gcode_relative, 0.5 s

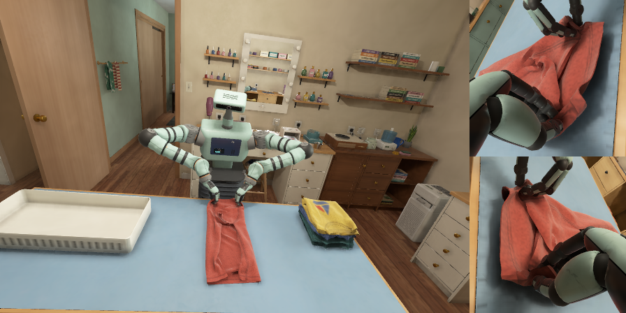R 453 -67 836, 0 0 -100, 71 71 0, 0, tips 15 36 102, 18 49 105, 4 49 104. L 455 76 834, 0 0 -100, -71 71 0, 0, tips 14 -36 102, 17 -49 104, 3 -49 104. Base. Camera 1373 -114 1514, -90 13 -41, 9 99 11

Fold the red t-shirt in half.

T1 G91 G1 X5.1 Y-0.7 Z27.0 A0.0 B0.0 C0.0 S0.0
T2 G91 G1 X5.5 Y0.1 Z26.4 A0.0 B0.0 C0.0 S0.0
